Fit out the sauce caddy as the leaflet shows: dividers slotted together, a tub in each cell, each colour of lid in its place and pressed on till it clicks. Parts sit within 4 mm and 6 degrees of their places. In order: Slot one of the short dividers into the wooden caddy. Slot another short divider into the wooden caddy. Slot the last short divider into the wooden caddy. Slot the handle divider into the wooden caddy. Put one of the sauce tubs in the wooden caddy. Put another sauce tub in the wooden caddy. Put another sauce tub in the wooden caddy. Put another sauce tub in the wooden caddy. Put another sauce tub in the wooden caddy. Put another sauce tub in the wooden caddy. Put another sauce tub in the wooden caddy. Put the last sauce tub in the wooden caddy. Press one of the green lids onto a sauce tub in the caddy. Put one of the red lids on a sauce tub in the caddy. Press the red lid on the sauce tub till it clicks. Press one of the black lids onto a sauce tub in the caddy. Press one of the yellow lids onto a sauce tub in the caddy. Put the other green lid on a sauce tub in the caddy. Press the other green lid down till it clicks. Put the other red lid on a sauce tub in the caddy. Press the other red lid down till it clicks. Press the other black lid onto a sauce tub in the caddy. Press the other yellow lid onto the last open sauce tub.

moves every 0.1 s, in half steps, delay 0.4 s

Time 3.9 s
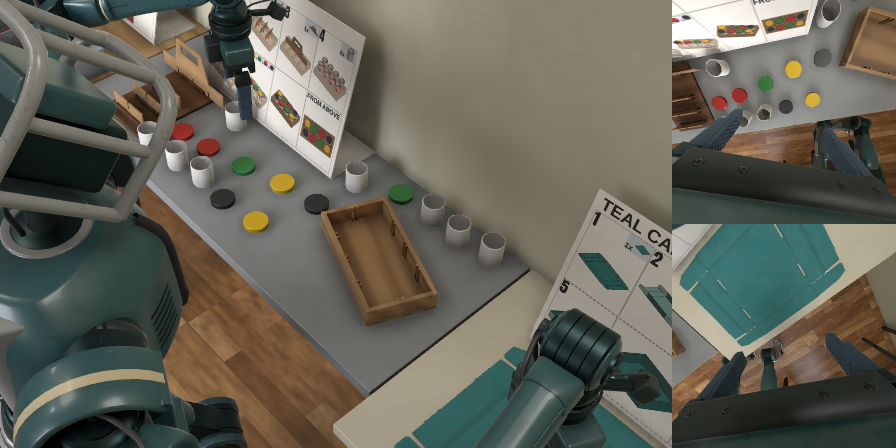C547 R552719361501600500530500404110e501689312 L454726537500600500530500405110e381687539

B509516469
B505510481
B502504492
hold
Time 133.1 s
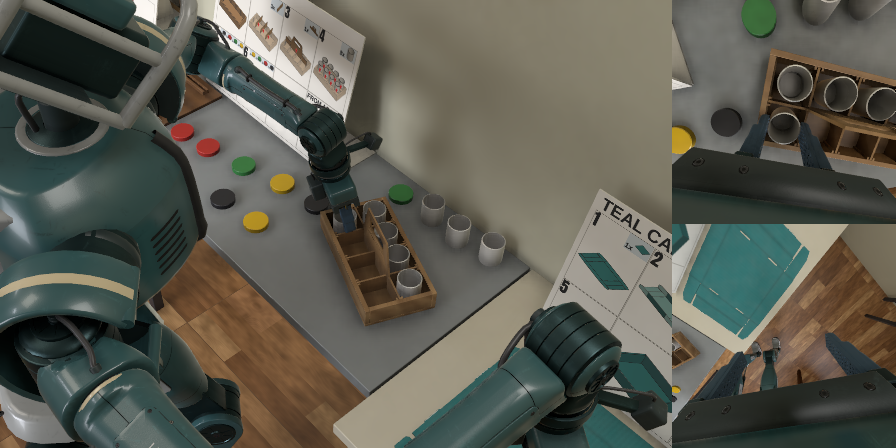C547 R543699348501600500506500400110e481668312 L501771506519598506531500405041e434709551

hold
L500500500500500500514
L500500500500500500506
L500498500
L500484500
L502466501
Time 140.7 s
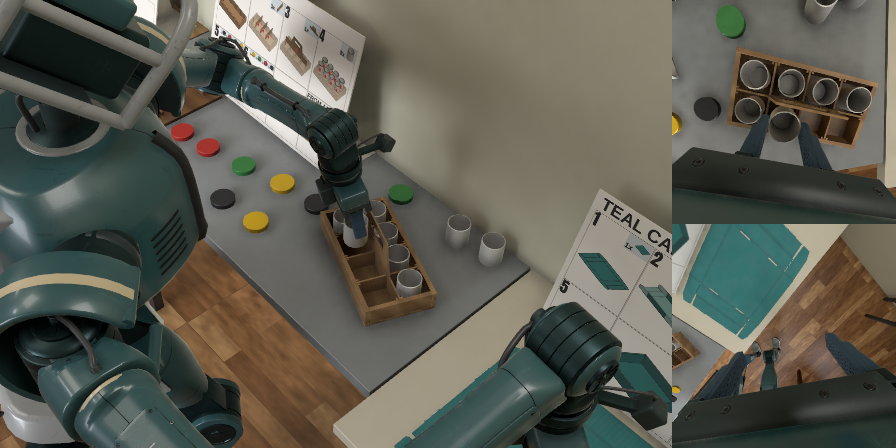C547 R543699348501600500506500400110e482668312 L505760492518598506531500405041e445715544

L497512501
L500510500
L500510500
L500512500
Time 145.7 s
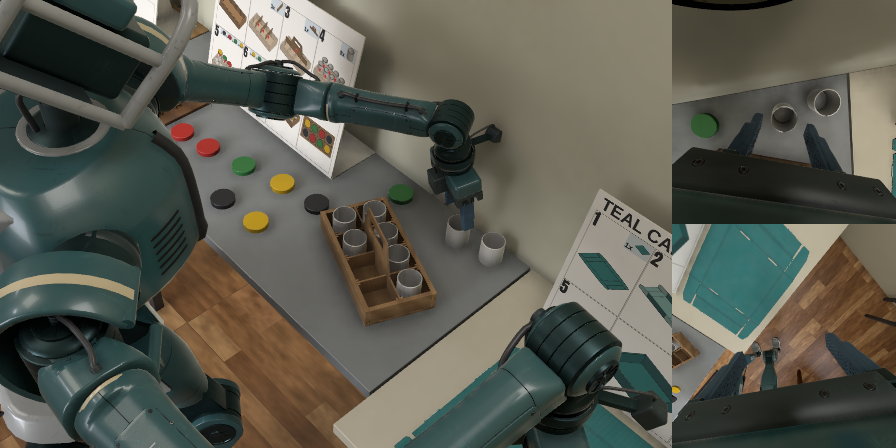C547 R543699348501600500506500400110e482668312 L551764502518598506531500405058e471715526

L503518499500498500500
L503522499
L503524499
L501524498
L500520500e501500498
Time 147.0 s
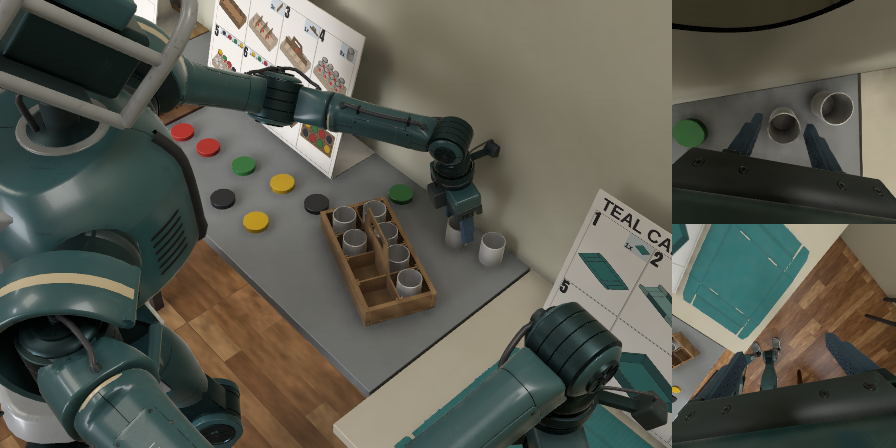C547 R543699348501600500506500400110e481668312 L552772502518598506532500405058e471717524

hold
hold
L500486500
L500468500
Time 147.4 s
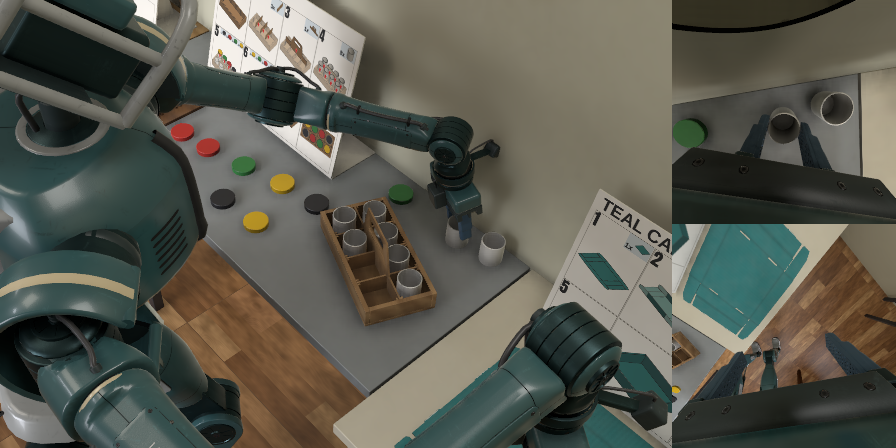C547 R543699348501600500506500400110e481668312 L552772502518598506532500405040e471717524

L500446500
L498430499
L498416499
L497410498
L482412490
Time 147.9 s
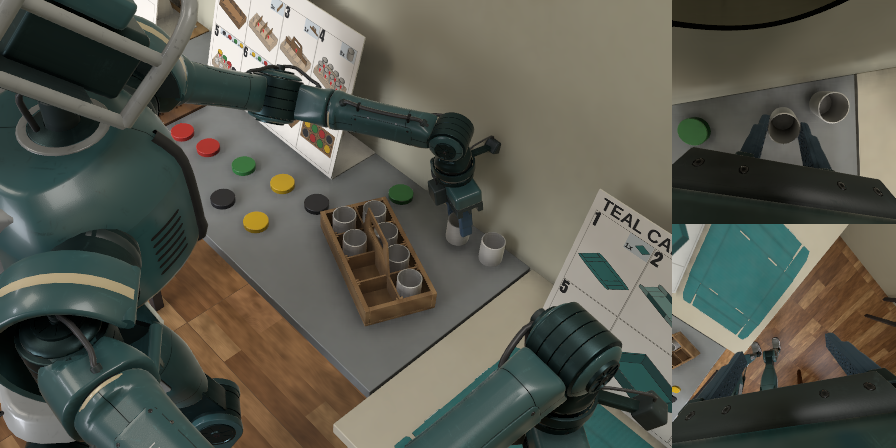C547 R543699348501600500506500400110e481668312 L552769502518598506532500405040e472716525

L463424480
L439448469
L423472460e477504523
L416492456e474500528
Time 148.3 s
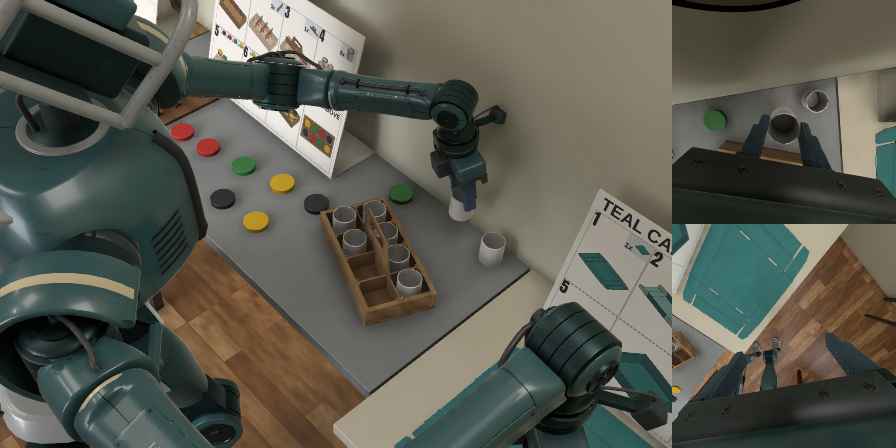C547 R543699348501600500506500400110e481668312 L552752502519598506532500405040e473711528

L415500455e475492529
L414502456e478484529
L414502456e484480528
L415502455e489480519
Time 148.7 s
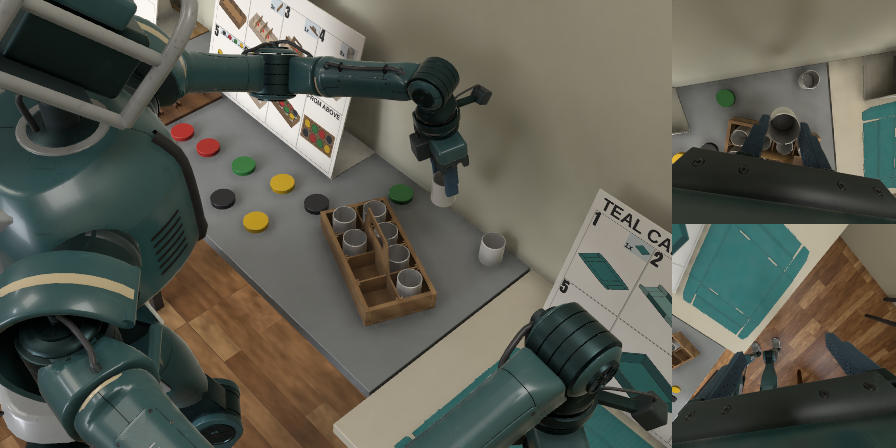C547 R543699348501600500506500400110e482668312 L540740495519598506532500405040e470710532

L418508457501502503500e494480515
L440534467
L466564479
L488576489
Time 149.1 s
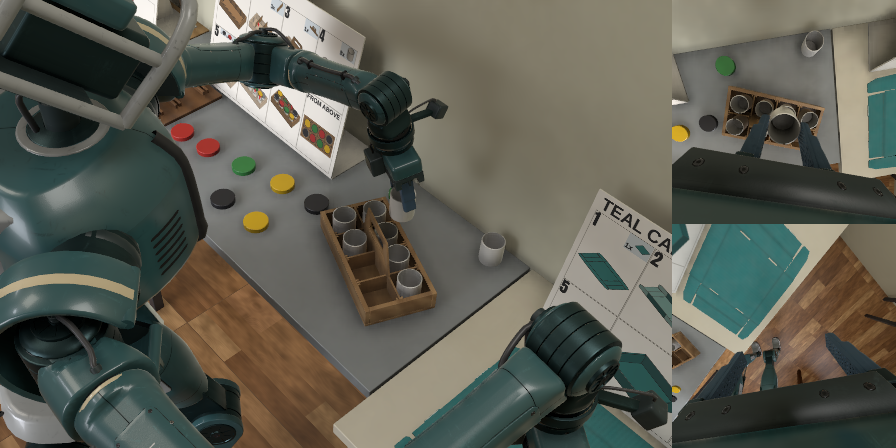C547 R543699348501600500506500400110e482668312 L522739486519598506532500405040e465707538

L501572498
L504558501e487512501
L504540501
L502520501
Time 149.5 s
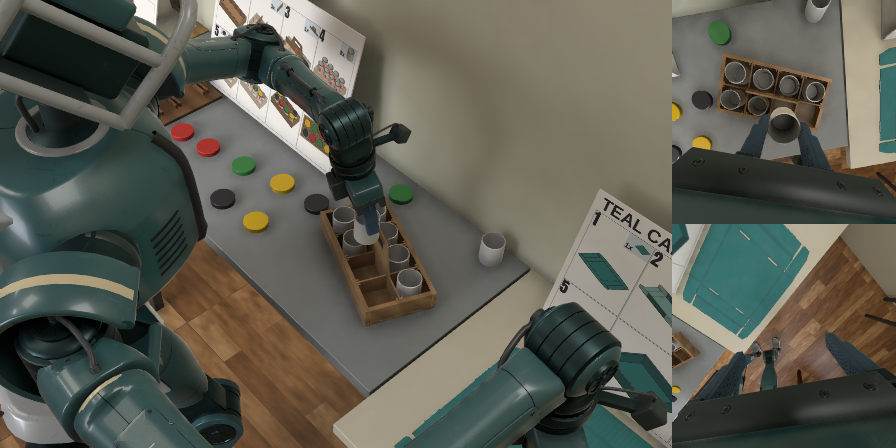C547 R543699348501600500506500400110e482668312 L509746479518598507531501405040e463707540

hold
hold
hold
hold
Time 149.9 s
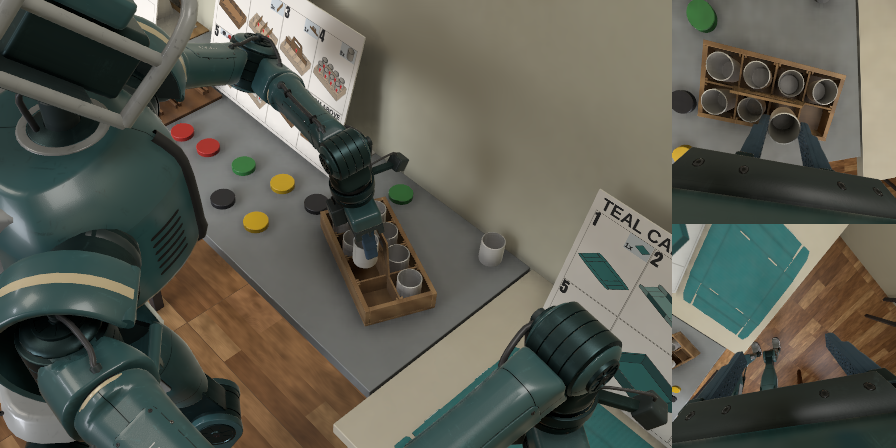C547 R543699348501600500506500400110e481668312 L509759478518598507531501405040e461710539

hold
L503504499
L503508499498500499500
L501510498
L500510500
L501512498
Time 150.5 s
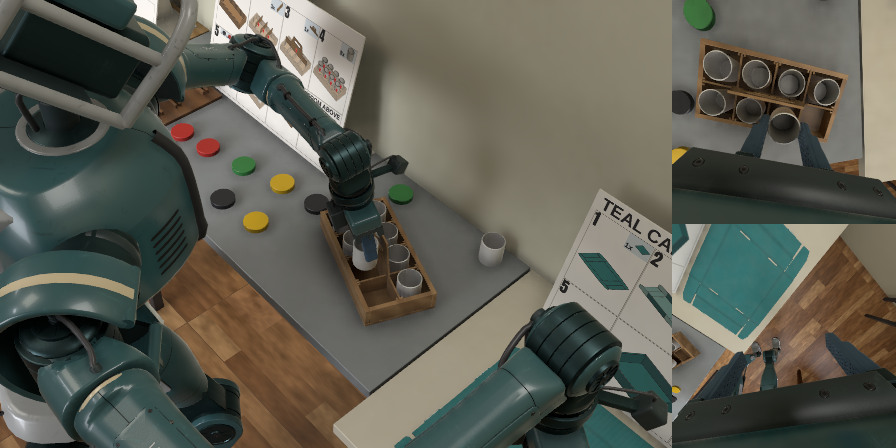C547 R543699348501600500506500400110e481668312 L509760479518598507531501405040e460710539

L501512498
L500510500
L500510500
L500510500
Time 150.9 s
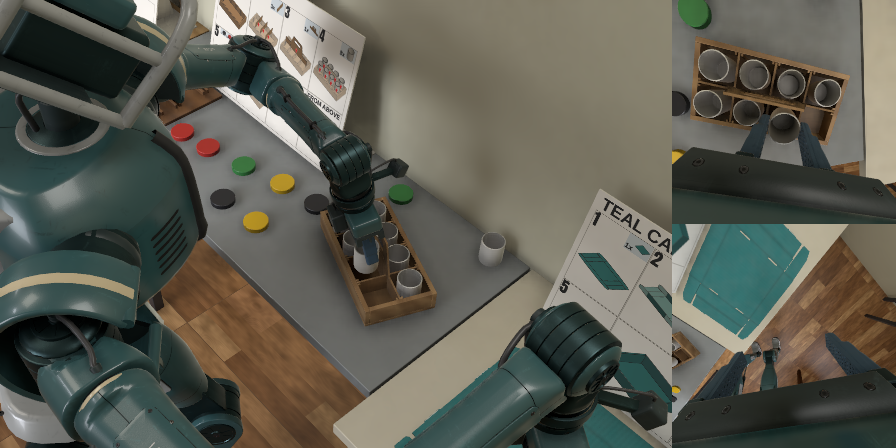C547 R543699348501600500506500400110e481668312 L510762478518598506531500405040e460711539

L500510500
L500512500
L500512500
L500510500
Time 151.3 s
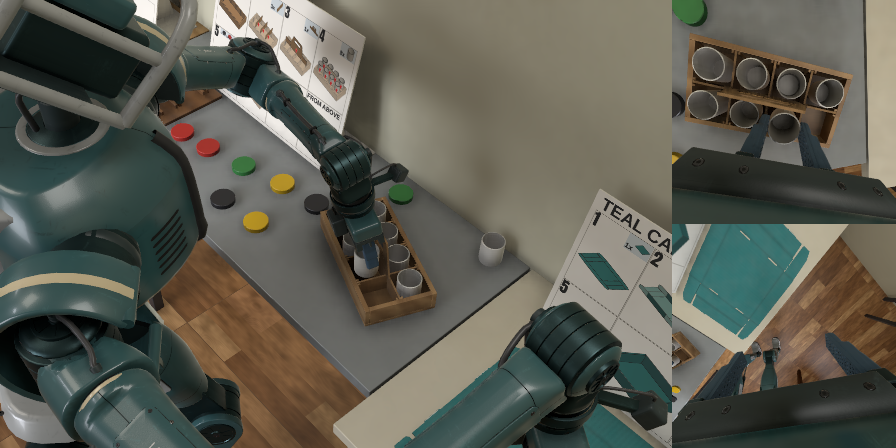C547 R543699348501600500506500400110e481668312 L510764478518598506531500405040e459712539

L500510500
L500510500
L500510500
L500510500
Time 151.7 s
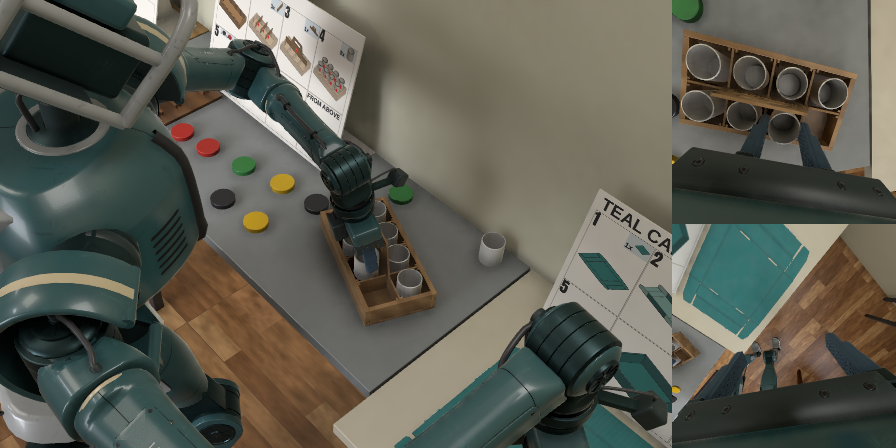C547 R543699348501600500506500400110e481668312 L510767478518598506531500405040e459713539

L500512500
L500510500
L500510500
L500510500
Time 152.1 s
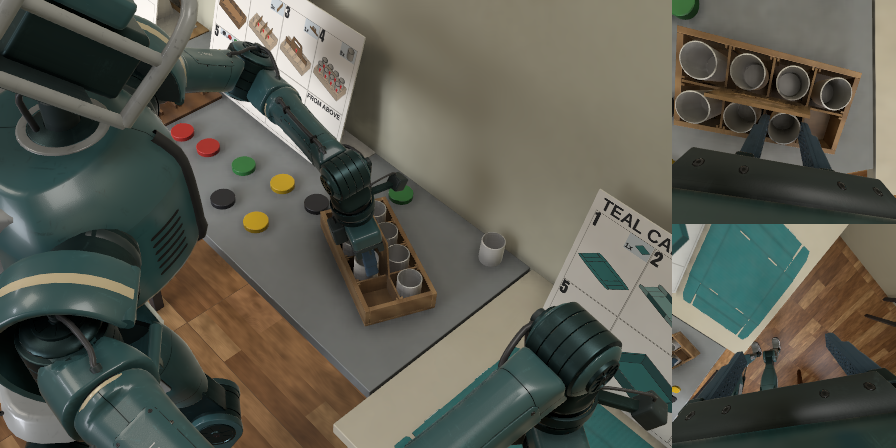C547 R543699348501600500506500400110e481668312 L510769478518598506531500405040e459714538

hold
L500500500
hold
hold
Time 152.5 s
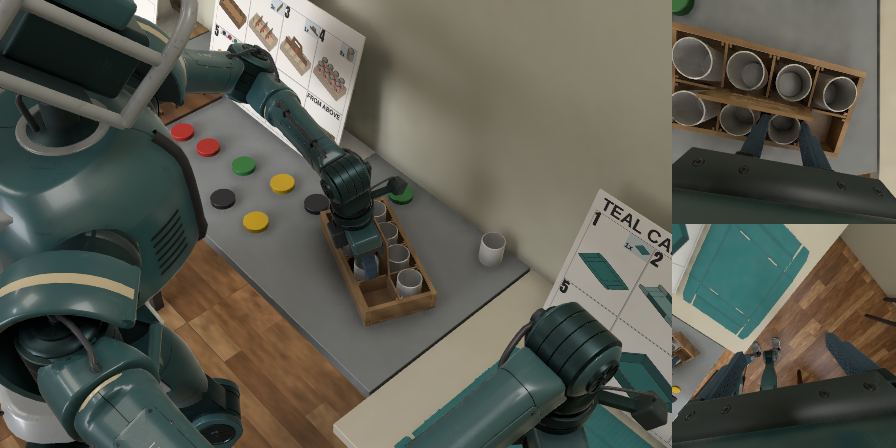C547 R543699348501600500506500400110e481668312 L510771478518598506531500405040e458714538

hold
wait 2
L500500500500500500514
L500500500500500500507
hold
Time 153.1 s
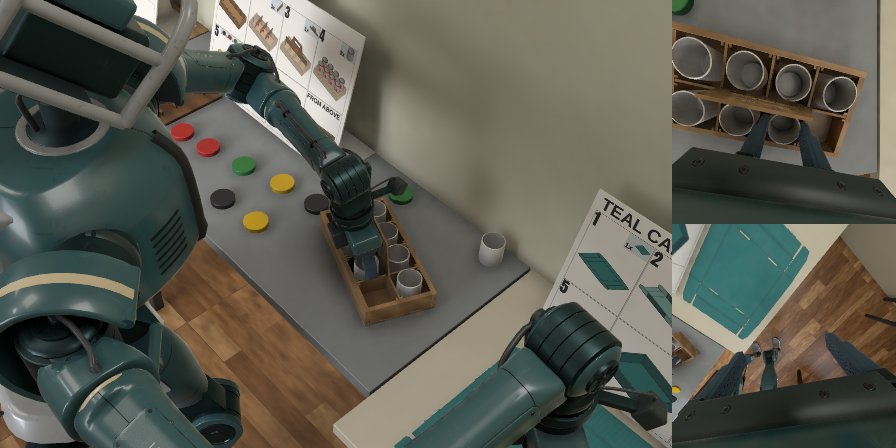C547 R543699348501600500506500400110e481668312 L510771478519598506531500405040e458715538

hold
L500496500
L500484500
L500466500
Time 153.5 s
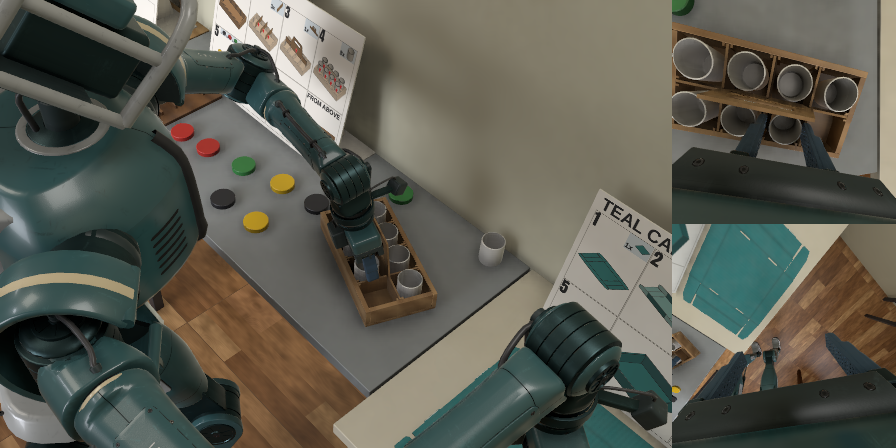C547 R543699348501600500506500400110e481668312 L510771478518598506531500405047e458714538

L500446500
L502428501
L506418502
L519424503500498500500
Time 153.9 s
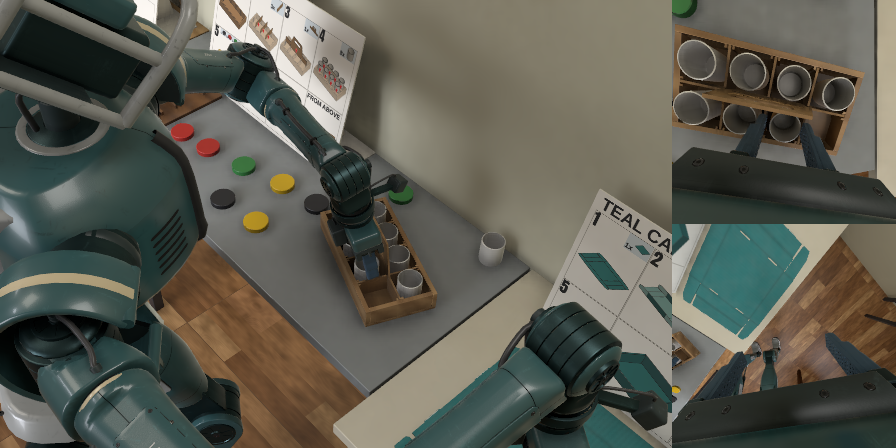C547 R543699348501600500506500400110e481668312 L510769478518598506531500405047e458714538

L551456510500494500500
L578486517501490498510
L592502521501486498500
L593508519501484498500e539492471
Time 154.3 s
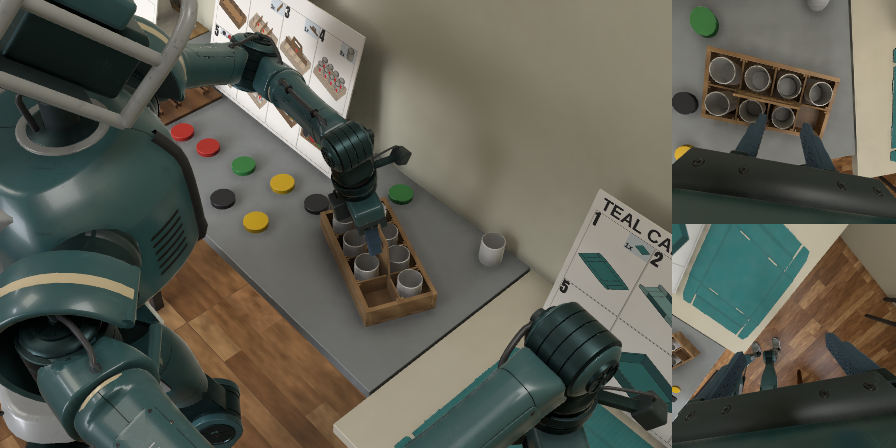C547 R543699348501600500506500400110e481668312 L511753479519598506531500405047e461710539

L593508519502482497500
L594508522502482497500
L592510521501482496500
L590512520501482496500
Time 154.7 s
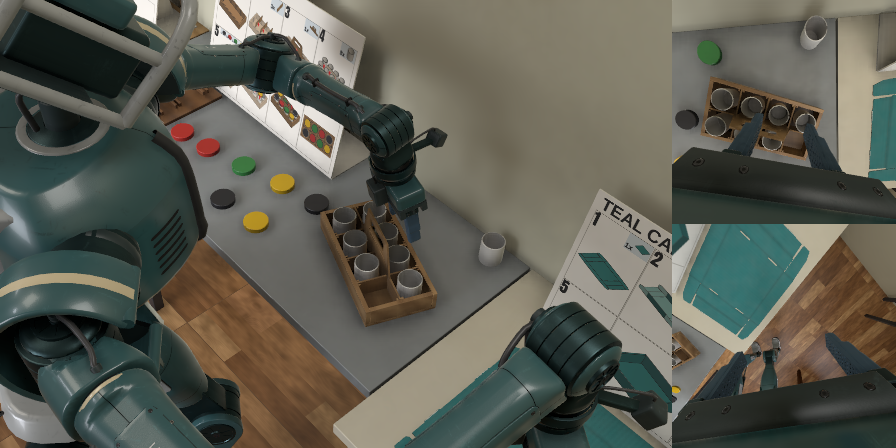C547 R543699348501600500506500400110e481668312 L527749482519598508539500408057e468708536

L589516519502484497500
L583524520502484497500
L564542516502486497500
L543552512502492497500
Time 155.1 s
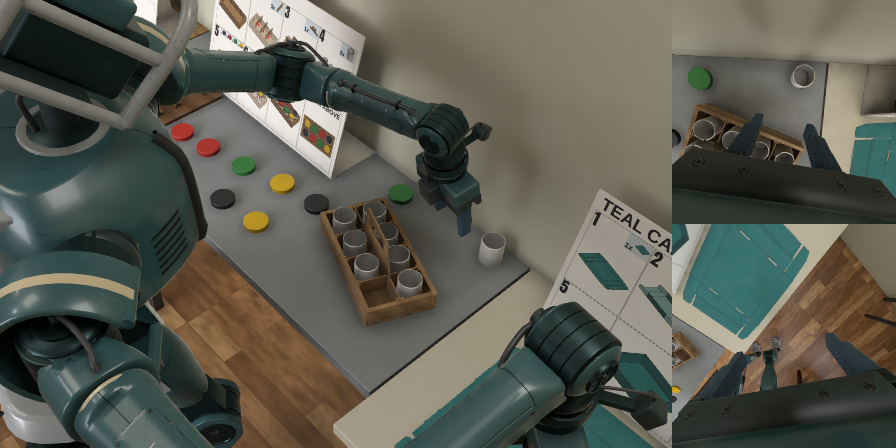C547 R543699348501600500506500400110e481668312 L547751487519598511551500414057e477706528

L524548507
L512534503
hold
L500506500
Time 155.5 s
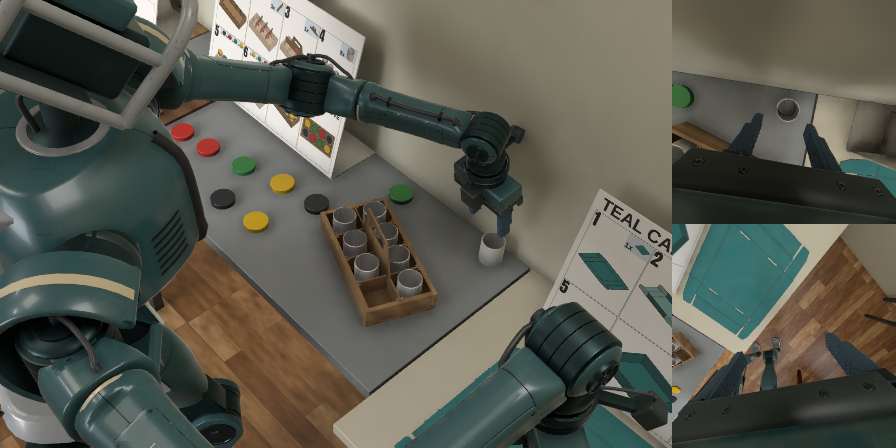C547 R543699348501600500506500400110e482668312 L562757490518597514560500420057e485705516

hold
hold
L502504501
L503512499498498499500
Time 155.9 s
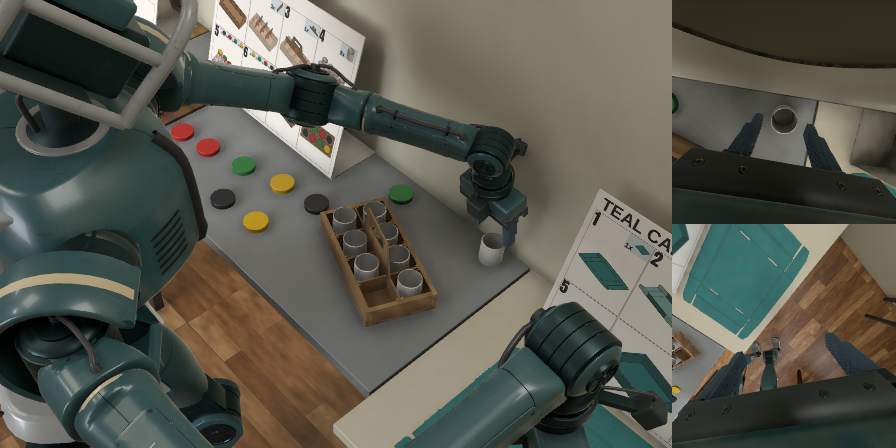C547 R543699348501600500506500400110e482668312 L565764491519597515561500420057e486707512

L504518498
L504522498
L501524498
L500524500
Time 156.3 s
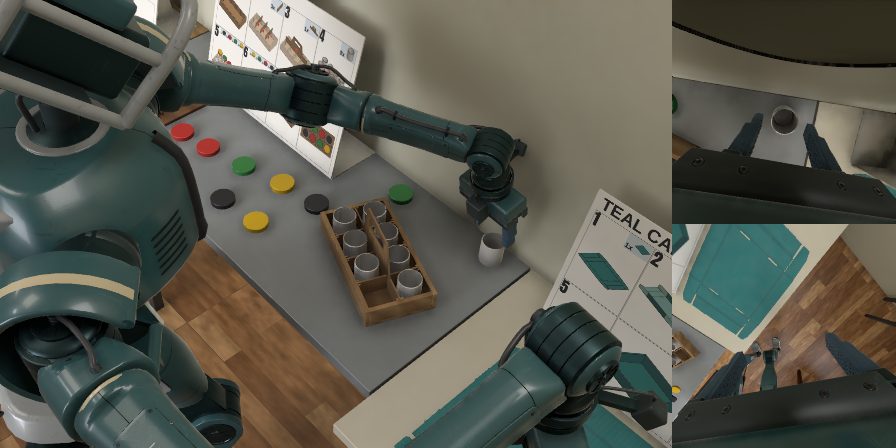C547 R543699348501600500506500400110e482668312 L566765491519597515561500421057e486707512

L500520500
L498516499
hold
L500502500
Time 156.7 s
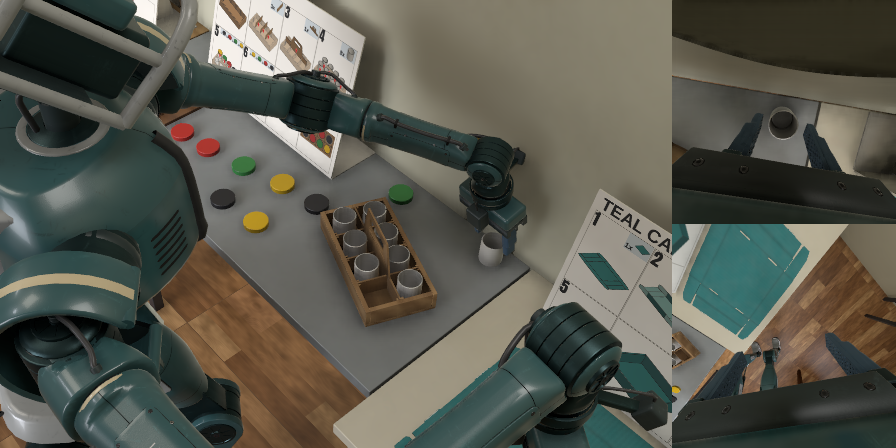C547 R543699348501600500506500400110e482668312 L566770491519597514561499421057e486708510

L502500501500500500480
hold
hold
hold
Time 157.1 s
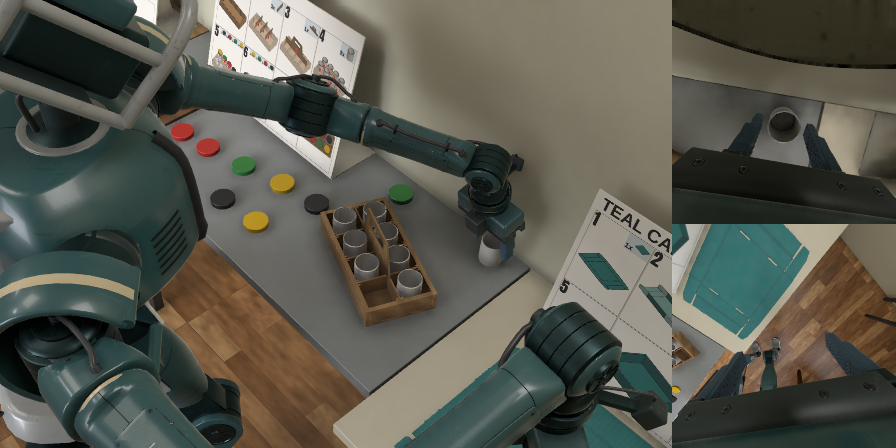C547 R543699348501600500506500400110e482668312 L566772491519597514561499421057e485709509

hold
hold
hold
hold
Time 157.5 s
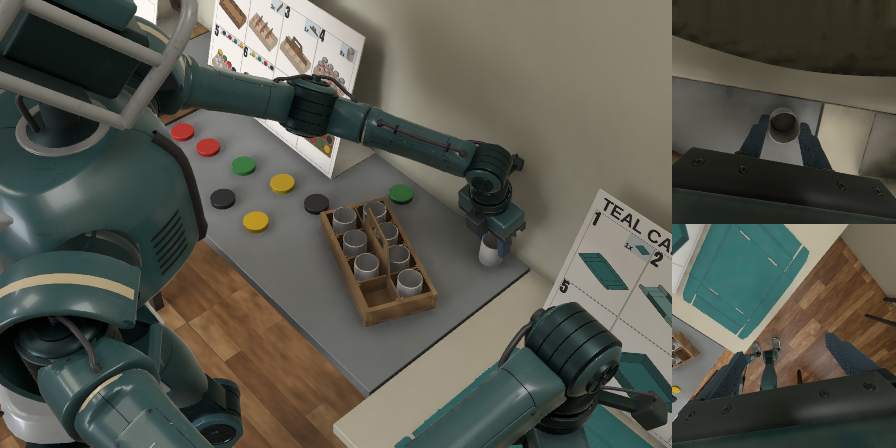C547 R543699348501600500506500400110e482668312 L566772491519597514561500421041e485709509

L500486500e502490508
L500468500
L500446500
L496436499
L479434488500506500500
L459442472500512500500
L442464461502514501500
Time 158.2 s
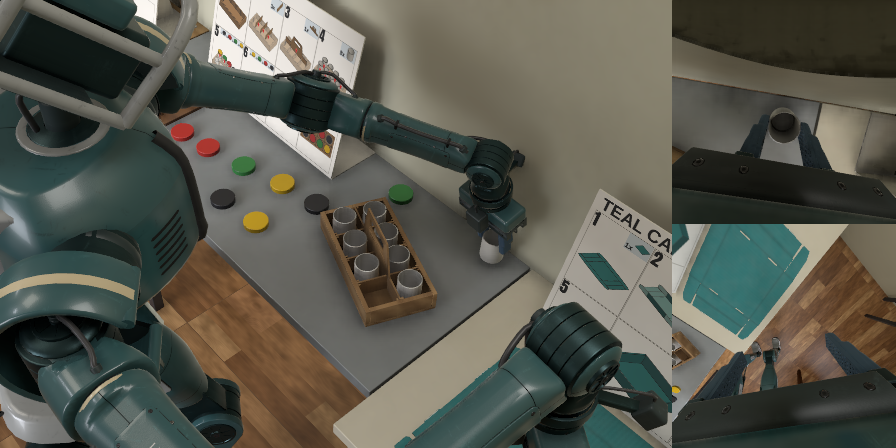C547 R543699348501600500506500400110e482668312 L566769491520597514561499421041e486708511

L431484456502514501500e477508530
L425492454502514501500
L425494454499514502500
L425496454499514502500
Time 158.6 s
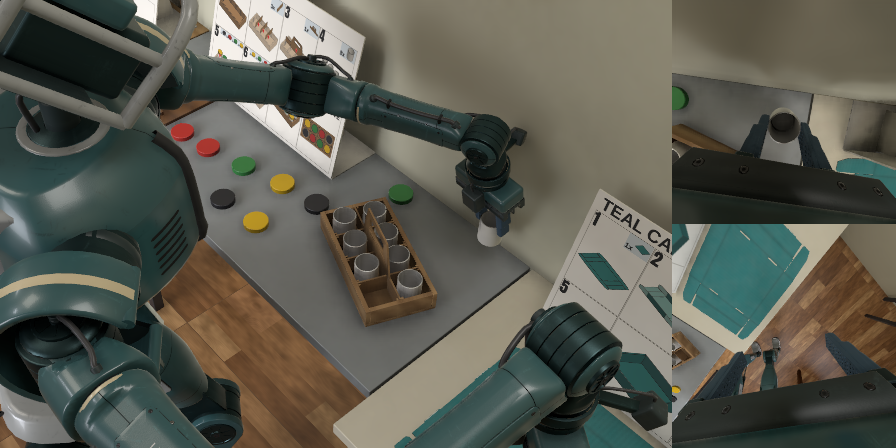C547 R543699348501600500506500400110e482668312 L562755488521597513558499418041e484705517

L426496455499514502500
L424498459501514503500
L418500464502514501500e484510513
L416502470500514500500
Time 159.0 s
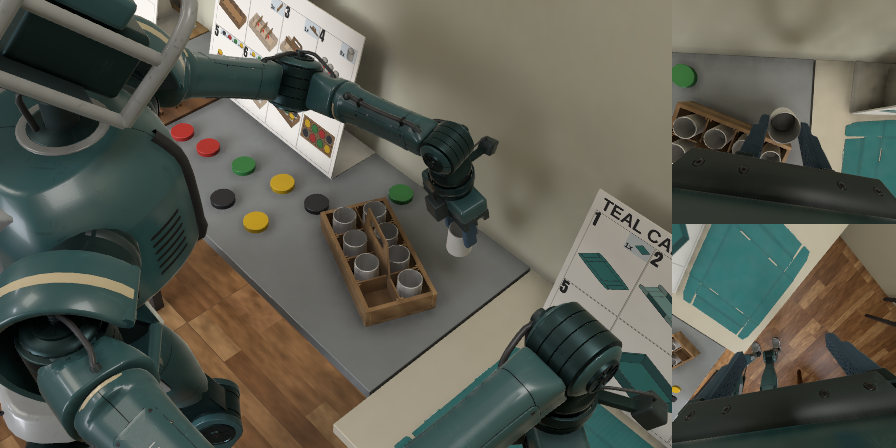C547 R543699348501600500506500400110e481668312 L546752478522597512548500413041e479707523

L418506478499514502500
L432520483501510503500
L450534488502506501500
L473538494
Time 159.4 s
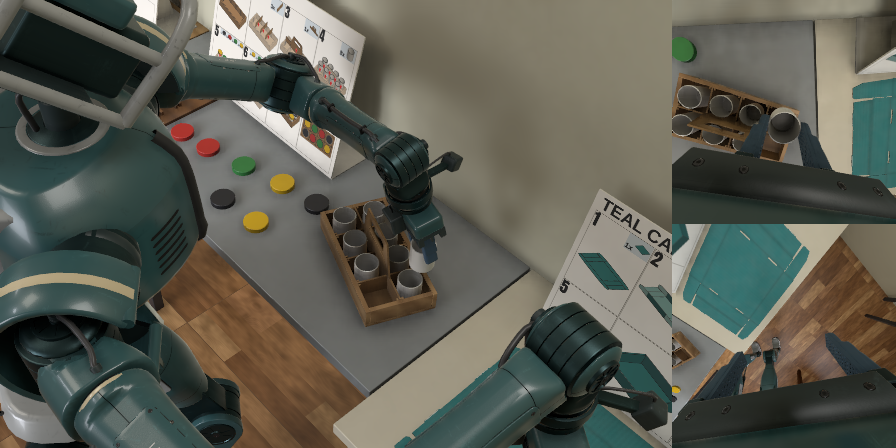C547 R543699348501600500506500400110e481668312 L532751470523597510540500408041e475710526

L493534500
L502520501
hold
L500500500
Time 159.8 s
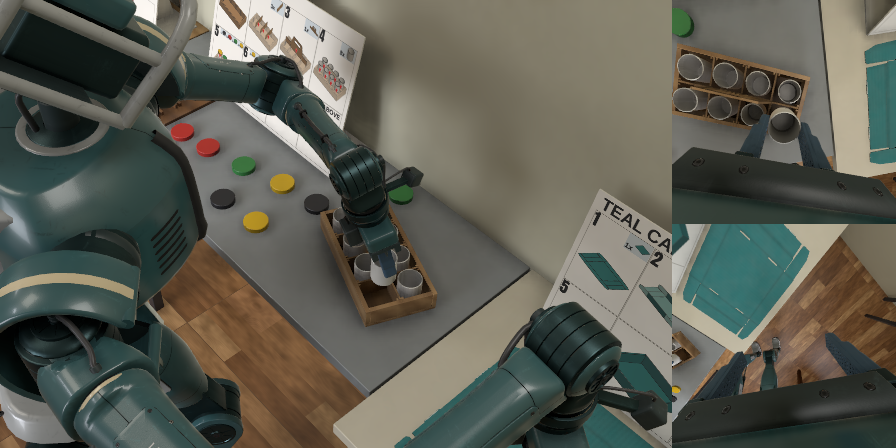C547 R543699348501600500506500400110e481668312 L514755465524597508532500405041e470714528

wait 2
L500502500
L501504498
L502508497499500502500
L502510497
L502510497
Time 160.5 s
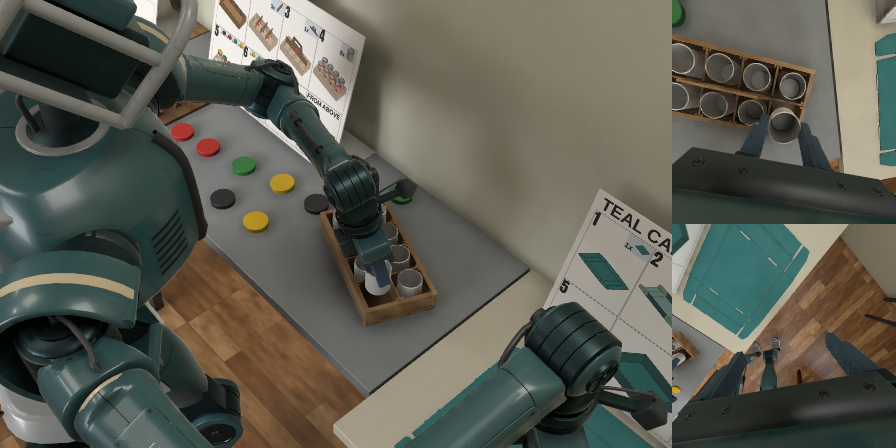C547 R543699348501600500506500400110e481668312 L514760465523597508531500405041e468716529

L501510498498502499500
L500510500
L500510500500500500500
L501510498
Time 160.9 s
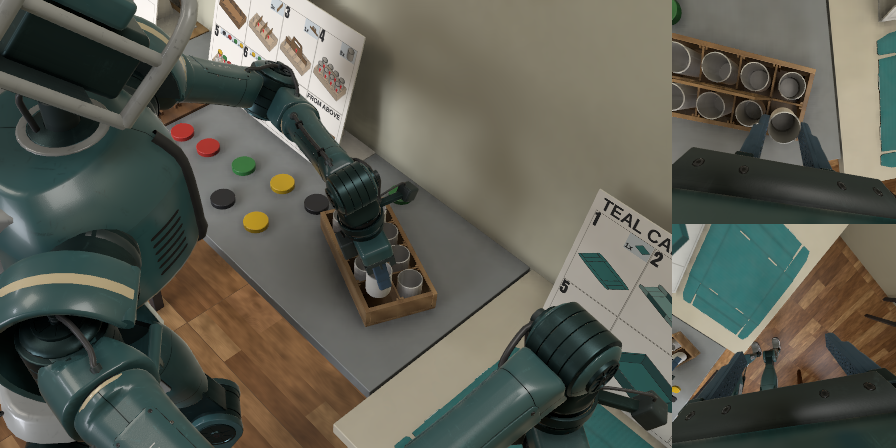C547 R543699348501600500506500400110e481668312 L514761465523597508531500405041e468716528

L501512498
L500510500
L500510500
L500512500
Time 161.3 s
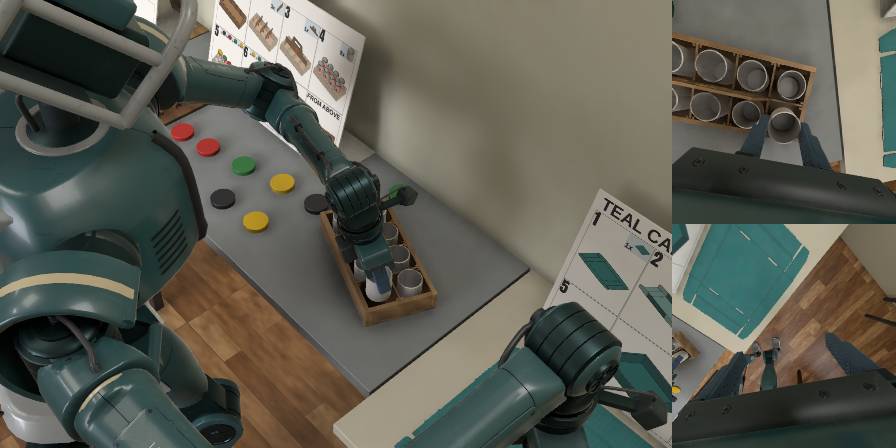C547 R543699348501600500506500400110e481668312 L514763465523597507531500405041e468717528

L500512500
L500512500
L500512500
L500510500
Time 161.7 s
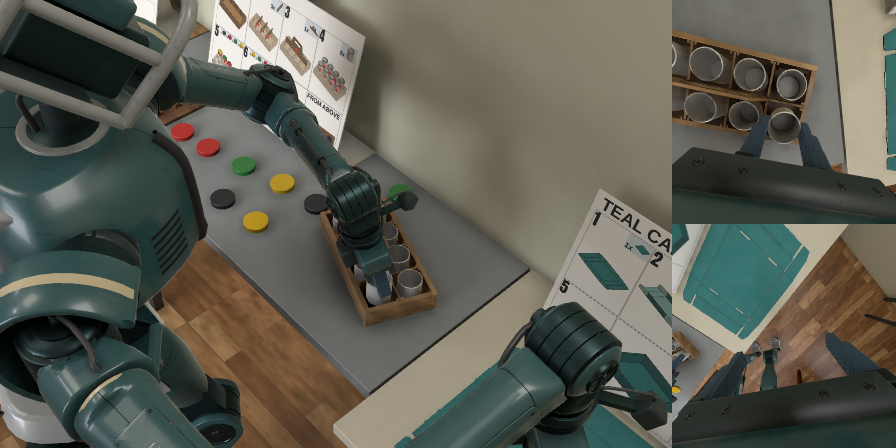C547 R543699348501600500506500400110e481668312 L514766464523597507531500405041e467718528

L500510500e502496501
L500510500
L500510500
L497512501
